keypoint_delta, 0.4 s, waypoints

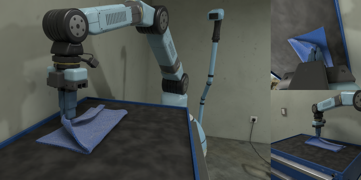R -171 188 515, 0 100 0, -90 0 44, 7. Camera 1216, 1 22 98, 100 -5 0

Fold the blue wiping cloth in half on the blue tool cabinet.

R474538498498500503504500494
